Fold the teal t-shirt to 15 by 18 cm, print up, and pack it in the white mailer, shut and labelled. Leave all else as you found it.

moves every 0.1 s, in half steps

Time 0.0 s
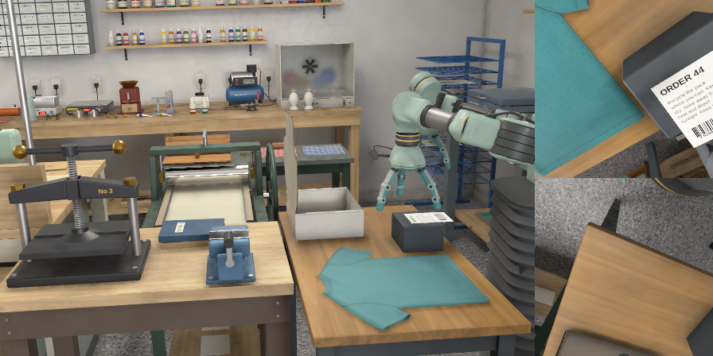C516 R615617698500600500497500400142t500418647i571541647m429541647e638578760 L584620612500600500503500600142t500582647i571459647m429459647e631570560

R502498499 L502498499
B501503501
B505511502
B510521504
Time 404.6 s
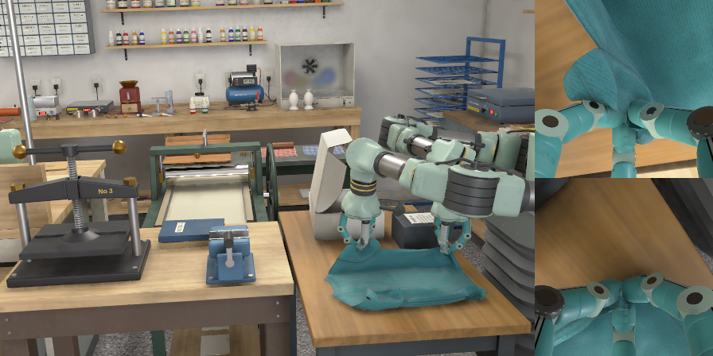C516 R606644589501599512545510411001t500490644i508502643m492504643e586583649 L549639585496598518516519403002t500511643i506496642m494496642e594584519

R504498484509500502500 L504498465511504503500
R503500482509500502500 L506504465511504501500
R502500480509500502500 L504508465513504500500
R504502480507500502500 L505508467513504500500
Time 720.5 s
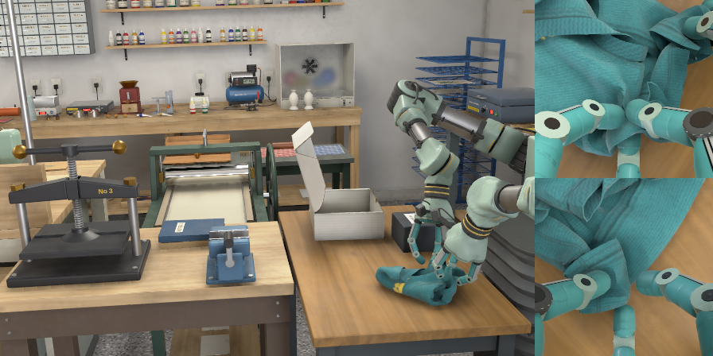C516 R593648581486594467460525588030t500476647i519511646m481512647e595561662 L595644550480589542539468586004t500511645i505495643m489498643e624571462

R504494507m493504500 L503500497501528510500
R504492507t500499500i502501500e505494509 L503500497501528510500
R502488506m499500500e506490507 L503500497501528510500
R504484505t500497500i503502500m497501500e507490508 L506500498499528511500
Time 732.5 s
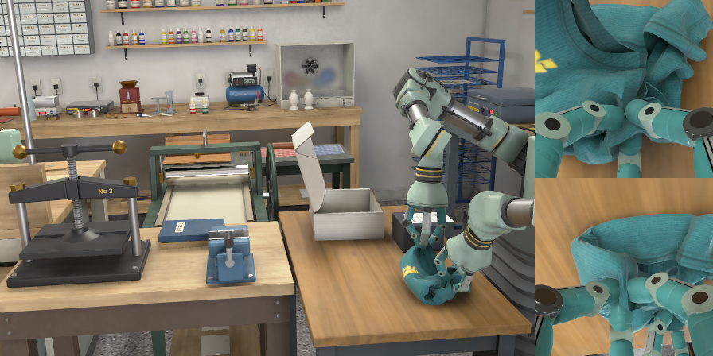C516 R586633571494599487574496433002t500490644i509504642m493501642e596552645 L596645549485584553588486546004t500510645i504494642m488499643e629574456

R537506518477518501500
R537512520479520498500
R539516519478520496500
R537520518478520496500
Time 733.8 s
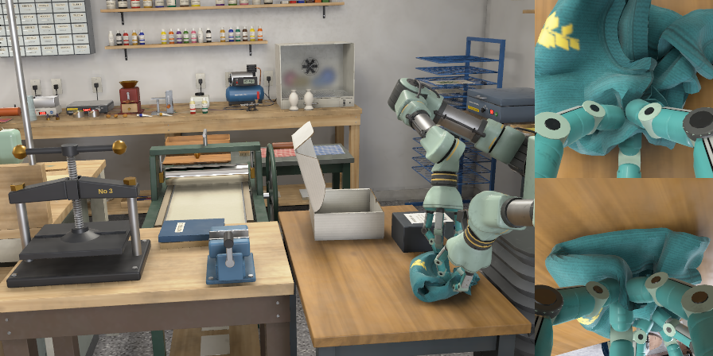C516 R597639576491593465558477422002t500490644i509504642m493502642e595560661 L596646549485584553588486546004t500510645i504494642m488499643e629574456

Lt500505500i508499502m500494501
Lt500509502i512496504m495492503
Lt500519502i520491503m486486503
L502496501t500515502
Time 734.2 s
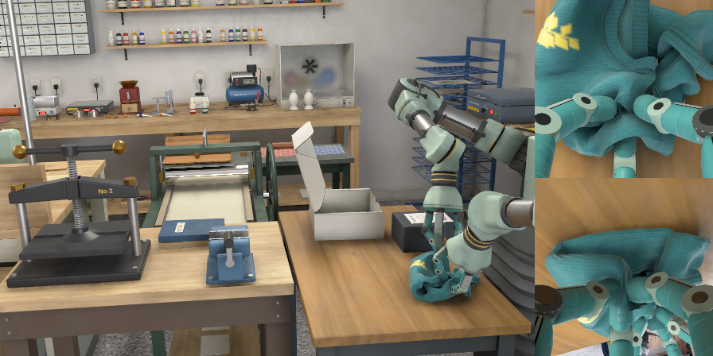C516 R597639576491593465558477422002t500490644i509504642m493502642e595560661 L596646549486584553588486546023t500521646i516491646m483491646e629574456

L504494499t500508501i509495501m492495501
L503492497t500501500i502498500
L503490495m500501500
L503488495t500502500i502499500m498499500
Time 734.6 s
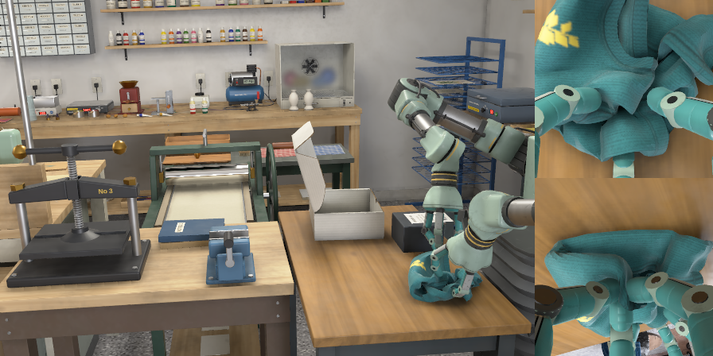C516 R597639576491593465558477422002t500490644i509504642m493502642e595560661 L596645548486584553588486546041t500529647i524486646m475486647e630574455

L502484491
L504480486499496498500t500502500
L504474478500492494500
L504468472500488492500
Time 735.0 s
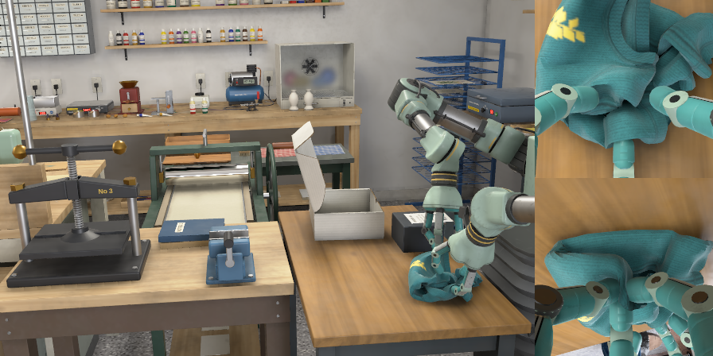C516 R597639576491593465558477422002t500490644i509504642m493502642e595560661 L596642545486584553587485547045t500531647i526485646m474485647e633574453

L505462469499484490500
L505460467497480489500
L503462470496478487500
L502466472498478486500
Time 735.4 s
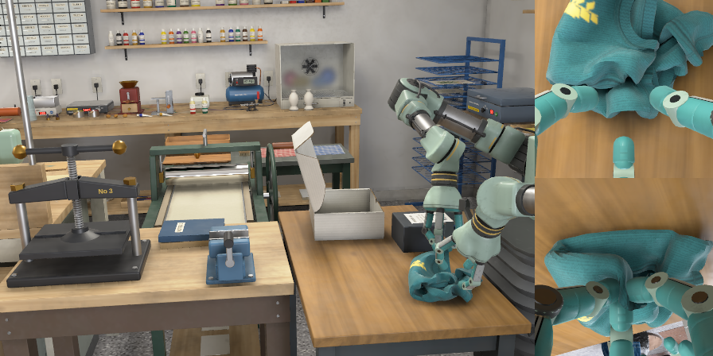C516 R597639575491593465558477422002t500490644i509504642m493502642e595560661 L597636540486585550580480556046t500531647i526485646m473485647e639572450

L501470477498476486500
L501472481500474485500
L499472484499470484500e511480501
L498474486499466482500
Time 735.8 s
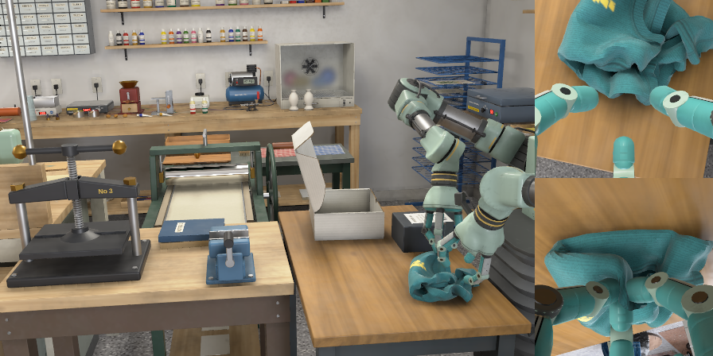C516 R597639575491593465558477422002t500490644i509504642m493502642e595560661 L597631536486587548568473568046t500531647i526485646m473485647e643570449

L496474487498464480500
L496476487497462478500
L496476487497460478500
L494478487497458478500
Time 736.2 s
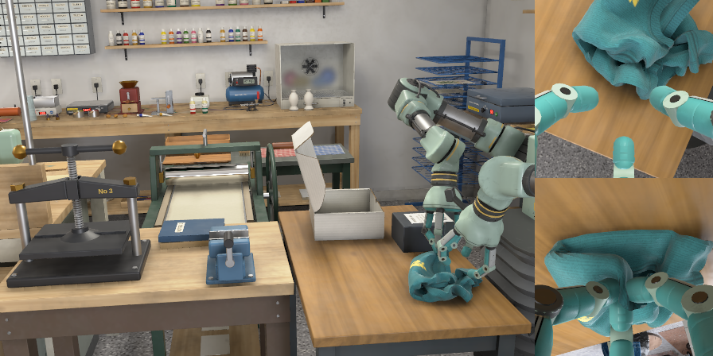C516 R597639576491593465558477422002t500490644i509504642m493502642e595559661 L596627533487589544548467581046t500531647i526485646m473485647e644566450

L497480489498460480500
L497482490498464480500
L496482493499468484500
L496484495500472485500
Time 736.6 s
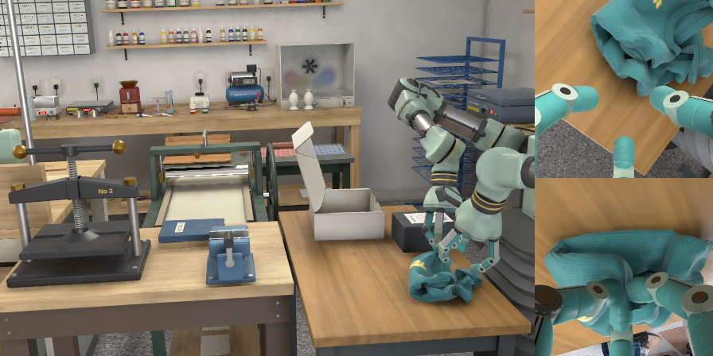C516 R597639575491593465558477422002t500490644i509504642m493502642e595559661 L595624530488591541524463590046t500531647i526485646m473485647e644564451

L497488497499480490500
L499492498500486492500
hold
L502496501499496498500
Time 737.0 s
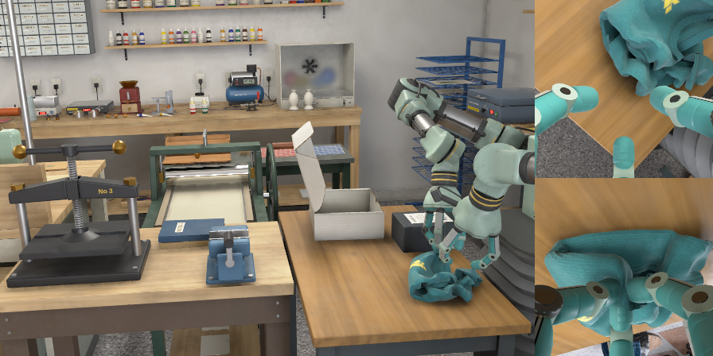C516 R597639576491593465558477422002t500490644i509504642m493502642e595559661 L594623530489591540512462592046t500531647i526485646m473485647e644563451

hold
hold
hold
L503498503500496500500
R501496502501496502500 L503498503501492498500e498492507
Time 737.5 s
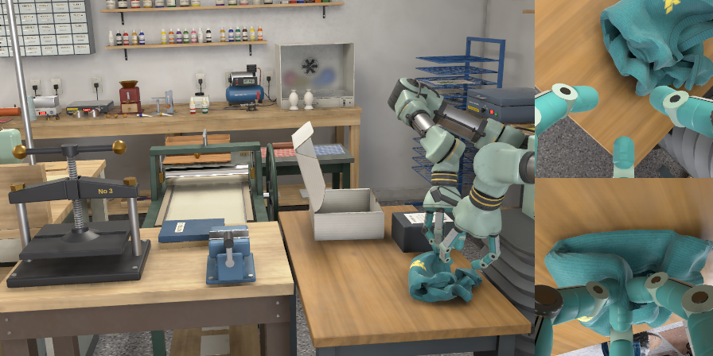C516 R597639575491593465558477422002t500490644i509504642m493502642e595559661 L594623530489591539511462592046t500531647i526485646m473485647e644563451

R499492504501492502500 L502498506500482494500
R499490504501488504500 L502498508501476489500
R497486505504486505500 L502500508500468487500
R497486503504482507500 L505500509502466485500
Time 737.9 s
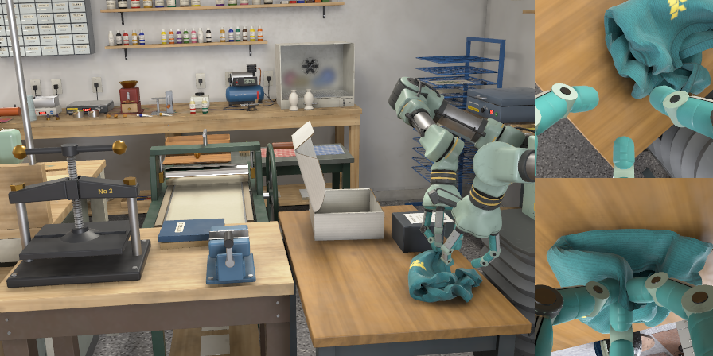C516 R597638576491594466563479425002t500490644i509504642m493502642e596559662 L594623530489592539498461592046t500531647i526485646m473485647e644561452

R495484504506478507500 L505500509502462485500
R495484504506476507500 L505498509502462485500
R493482506506474507500 L502498508502462487500
R493480506507474508500 L502498508502464487500
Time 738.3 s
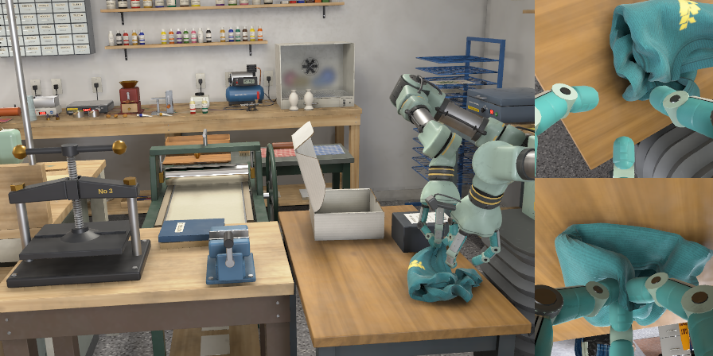C516 R596635576492594468573484434002t500490644i509504642m493501642e597557662 L595624531489592537474461588046t500531647i526485646m473485647e643559454

R495480506507472508500 L503498510502464487500
R495480504507472508500 L503498510502464487500
R495482504507472508500 L505500509502462487500
R493482504507472508500 L505500509502460487500e495486512
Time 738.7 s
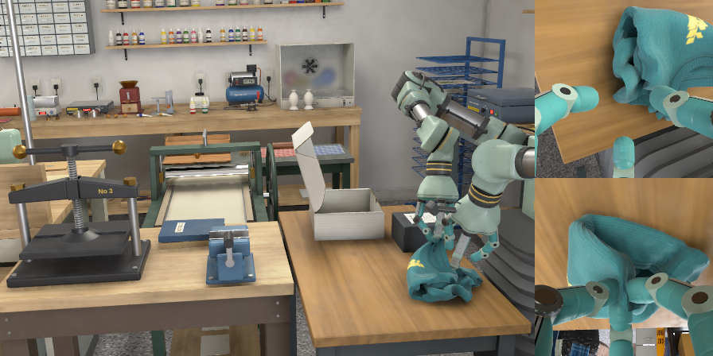C516 R594632577492595471584490447002t500490644i509504642m493501642e598555661 L595624533488592536452463579046t500531647i526485646m473485647e642558455

R495484504507472508500 L505500509502458485500
R495484504505474509500e507488494 L503500510502458485500
R495486504504474507500i477487483 L503500510502458485500
R495488504506474507500 L503498510504458484500
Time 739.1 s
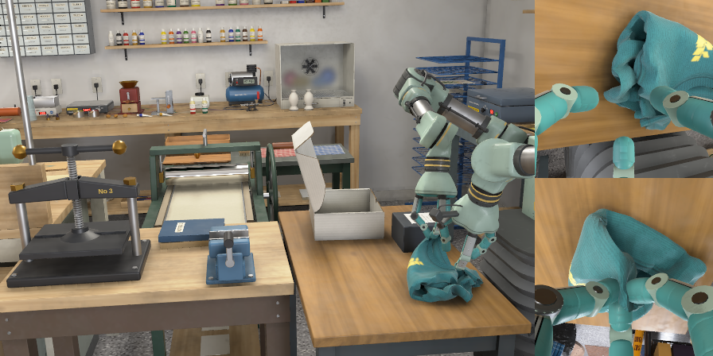C516 R593630577492596472592496461002t500490644i509505642m493501642e599552661 L595624534487593534430467564046t500531647i526485646m473485647e641556457

R494488502506474507500 L505498509504458484500
R496488501506474507500 L505498509504458484500
R496488501507472508500 L505500509502458485500
R497488503507470508500 L503500510502458485500
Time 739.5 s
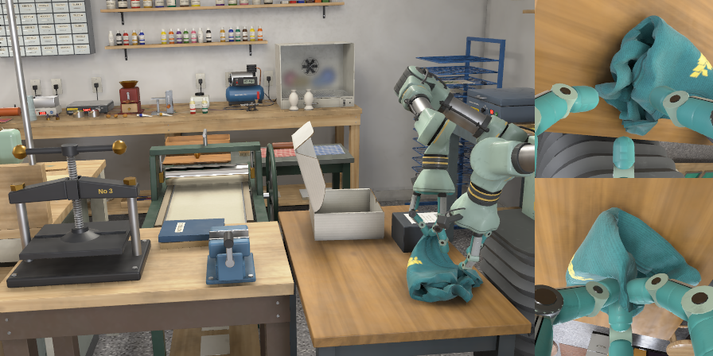C516 R592628578493597475597501476002t500490644i508505642m493501642e600551660 L595625535488594533414473543046t500531647i526485646m473485647e640554458

R495488504507468508500 L503500510502460487500
R494488502506468507500 L503500510502460487500
R494488502506470507500m522491484 L503500510502462487500e493486512
R494488502506470507500 L504500507502464487500
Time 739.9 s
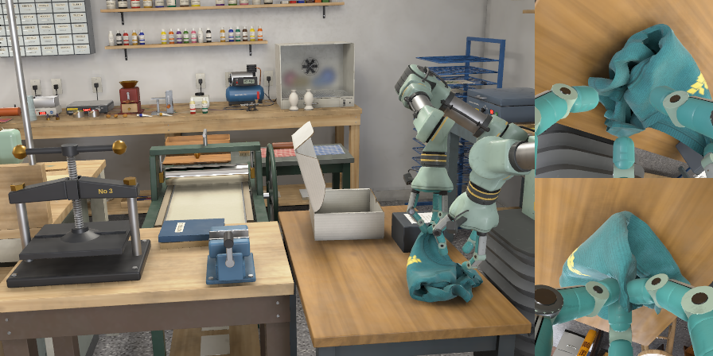C516 R591627578493597478600506495002t500490644i508505642m493501642e600550659 L596625537488594532404480521046t500531647i526485646m473485647e639552460

R494490502504472507500 L504498507502464487500
R497492503504472507500t500519489 L504498507503464489500
R499492502504476507500 L503498510503462489500
R498492501506478507500 L503500510503462489500
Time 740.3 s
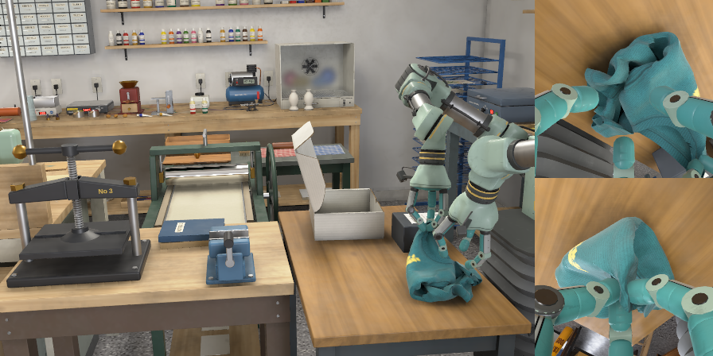C516 R589625578493598479599510512002t500490644i508505643m493501642e600550658 L596625538488594531401488499046t500531647i526485646m473485647e639551462

R498492501504482505500t500519488 L505500509501464489500
R498494501503484503500i477486482 L504500507501466489500
R499494502503488503500 L504498505502474491500
L502498506500482494500
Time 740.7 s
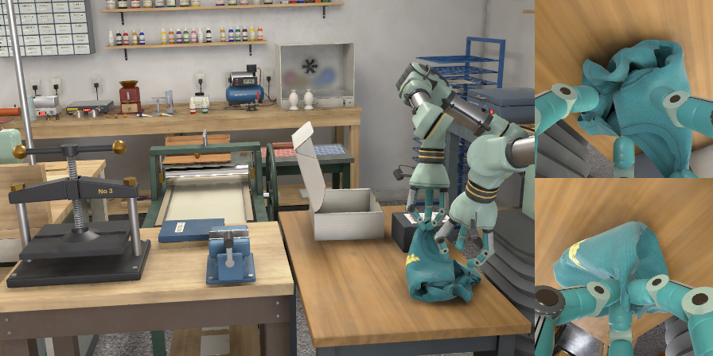C516 R589625578492598480597512522002t500491644i508506643m493501642e600549657 L596626539488595529403494478046t500531647i526485646m473485647e638549464

R501496502501496502500 L503498503501490498500
hold
hold
hold
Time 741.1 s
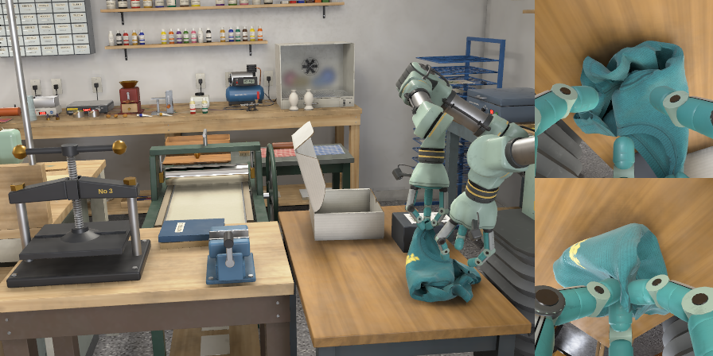C516 R588624578492598481596513523002t500491644i508506643m493501642e600549657 L596626539488595529404496474046t500531647i526485646m473485647e638549464

L503498503500498500500t500497500i498501500m502501500
L506500507498496501500t500493498i492504498m508505497
L509502510499492502500t500498500i498501500m502501500e490504503
L512504513499488502500t500493498i492505497m509505497e490506501
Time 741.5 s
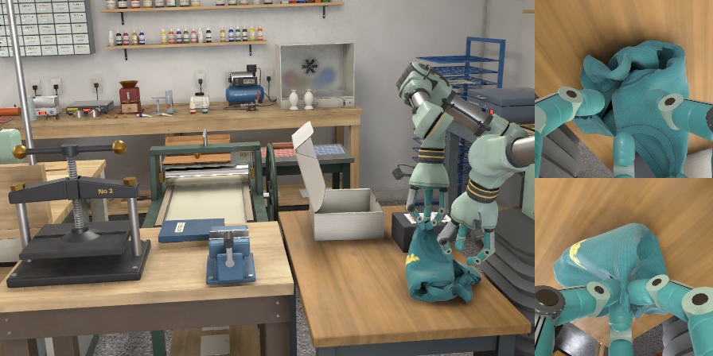C516 R588624578492598481596513523002t500491644i508506643m493501642e600549657 L597626540486595528404495471036t500527646i522487646m478487646e637548464

L515508516501484504500t500502501i502499501m498499501
L518510518501482504500
L518510520499480504500
L519510521499478504500
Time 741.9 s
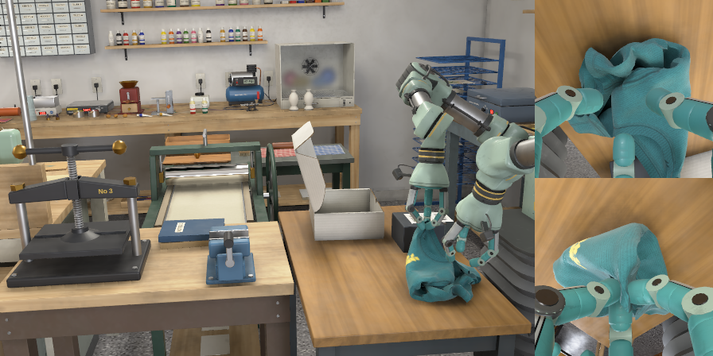C516 R589624578492598481596513523002t500491644i508506643m493501642e600549657 L599628542481595527408493461039t500528647i523487646m477487646e636548466

L519512521499478504500
L521512521499478504500
R502498501 L518510520501480504500
L517506516501484504500
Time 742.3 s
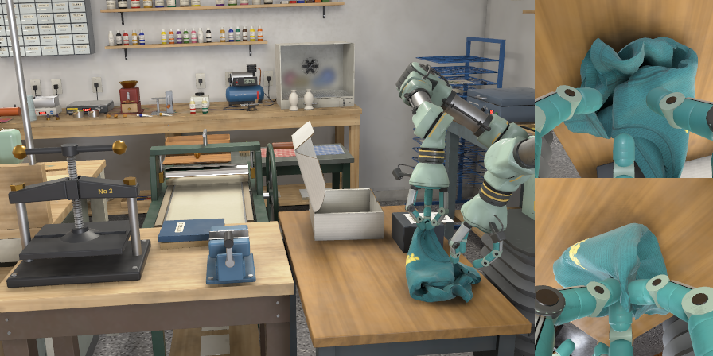C516 R588624578492598481596513523002t500491644i508506643m493501642e600549657 L602630546476594524414491449039t500528647i524486646m476486646e634545470

L512504513501488504500
L509504510501492502500
hold
L503500503500498500500e498496507
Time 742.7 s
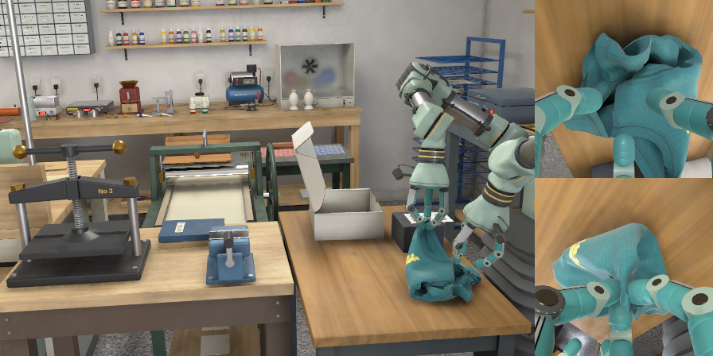C516 R589624578492598481596513523002t500491644i508506643m493501642e600549657 L603631547474594523417490445039t500528647i524486646m476486646e632544473

hold
hold
hold
hold
R498498501 L500498500 B499500500
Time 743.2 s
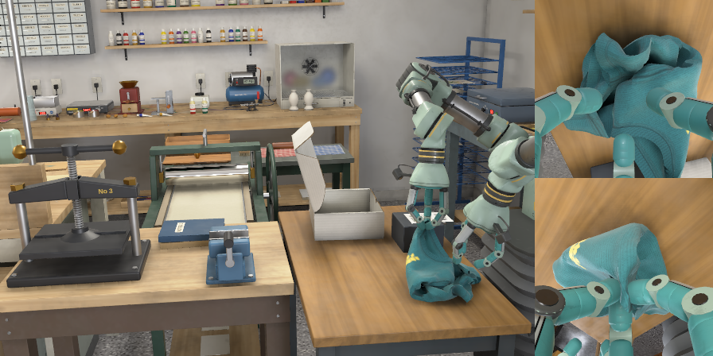C516 R589624578492598481596513523002t500491644i508506643m493501642e600549657 L603631547473594523417490445039t500528647i524486646m476486646e633543473

R494498500 L494498500 B496500500
R488498502 L487498500 B493500500
R485496500 L483496499 B491500500
R479496500 L479496500 B489500500
